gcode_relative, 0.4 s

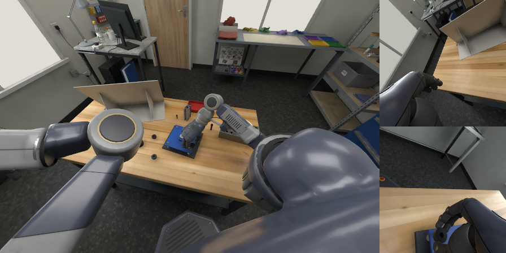R 389 -218 893, 0 -1 -100, -7 100 -1, 21, tips 13 27 124, 24 62 125, 6 63 125, -10 43 55, -22 42 50. L 468 274 1119, 0 0 -100, -100 -1 0, 96, tips 15 12 123, 21 -106 124, 4 -106 125, -13 -107 122, -28 -104 102. Base. Head -30 50. Camera 102 -39 1438, 56 -32 -76, -50 -87 0

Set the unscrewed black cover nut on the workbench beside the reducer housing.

T1 G91 G1 X-37.3 Y-49.2 Z-18.2 A0.0 B-0.1 C-35.7 S5.5
T1 M100 (thumb) 1.7 5.4 -1.7
T1 M100 (index) -0.1 -1.5 -0.9
T1 M100 (middle) 0.0 -1.0 -0.4
T2 G91 G1 X-1.0 Y-0.6 Z0.6
